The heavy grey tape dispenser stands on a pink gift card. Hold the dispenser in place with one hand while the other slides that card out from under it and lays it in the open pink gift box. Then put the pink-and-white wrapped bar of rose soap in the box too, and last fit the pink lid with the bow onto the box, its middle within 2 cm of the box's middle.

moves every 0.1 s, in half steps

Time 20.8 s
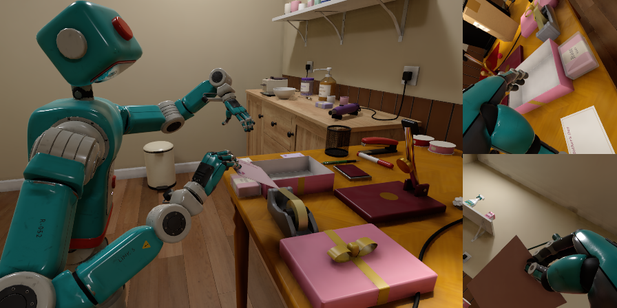C519 R500549380566520572514402514000t511530581i512536582m503534582r493530578l481532573e436576320 L502556463500600500438500579064t510525570i514412570m503412571r492412568l480417555e449548476

R558476589484502513500t499517491i500484492r500497498
R560482591481502515500
R562486589481502515500
R565490588483502515500
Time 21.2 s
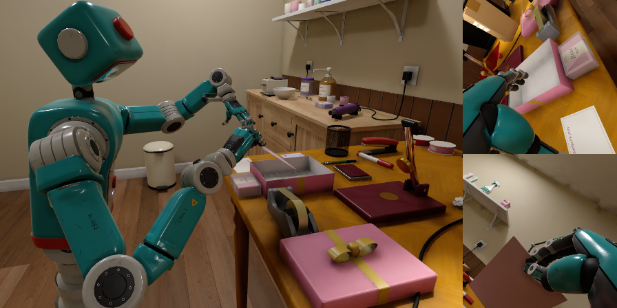C519 R513546399565535568524406525000t511529581i514536582m503534582r492530578l481532573e460578334 L502556463500600500438500579064t510525570i514412570m503412571r492412568l480417555e449548476

R566496588486502514500t499518490i499486493m500499500r501496498
R566500588486500514500
R566504588486500512500
R567506586486502512500
